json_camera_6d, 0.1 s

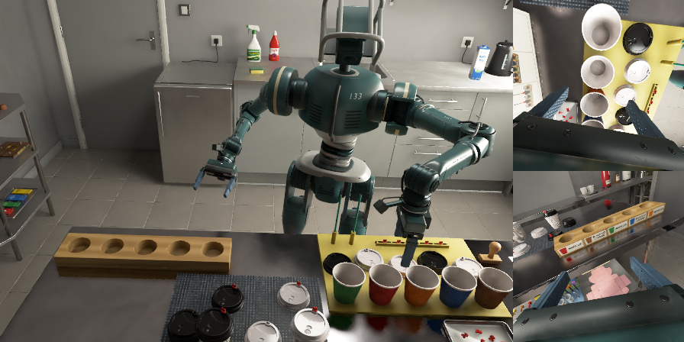R -165 68 1446, -34 77 -55, -94 -21 29, 110. L 379 197 1042, -3 85 52, 16 -51 84, 105. Base. Camera 898, 3 -85 -52
{"right": {"position": [-0.165, 0.068, 1.446], "rotation": [-0.106, -0.610, -0.785, -0.935, -0.207, 0.287], "gripper": 0.110}, "left": {"position": [0.379, 0.197, 1.042], "rotation": [-0.987, -0.104, 0.120, 0.157, -0.513, 0.844], "gripper": 0.105}, "base": [0.000, 0.000, 0.000]}

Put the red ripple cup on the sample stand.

{"right": {"position": [-0.165, 0.068, 1.446], "rotation": [-0.106, -0.610, -0.785, -0.935, -0.207, 0.287], "gripper": 0.110}, "left": {"position": [0.363, 0.213, 1.039], "rotation": [-0.998, -0.050, 0.031, 0.053, -0.521, 0.852], "gripper": 0.105}, "base": [0.000, 0.000, 0.000]}
